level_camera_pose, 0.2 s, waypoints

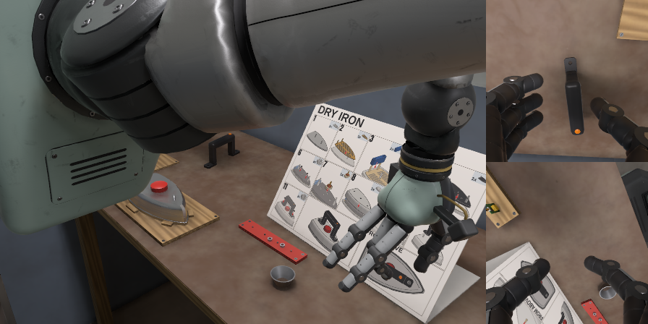R 221 373 448, 0 100 0, -97 0 -26, 36, tips 0 -28 145, 23 102 130, 0 26 146, -23 102 129. L -98 413 1131, -1 100 -1, -65 0 76, 50, tips 0 34 145, 23 -33 147, 0 -34 147, -23 -33 147. Base. Camera 550, 0 43 90, 100 1 0
R555593362500600500403500474036t500500500i500500500m500500500r500500500 L476603533499600499435500576050t500500500i500500500m500500500r500500500 B500500500

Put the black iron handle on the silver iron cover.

Rt500499500i500501500r500501499 L479603540500600500423500564050i500501500r500501500
